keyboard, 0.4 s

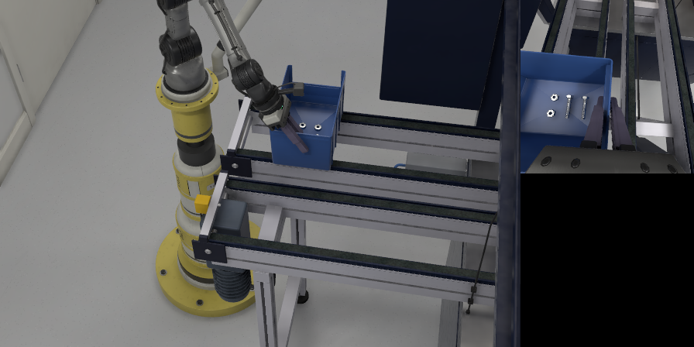R 33 1423 1333, 51 85 -12, -22 0 -98, 11. Camera 2410, -4 75 66, 100 5 0

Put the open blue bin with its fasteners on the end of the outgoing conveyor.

> r6 x10
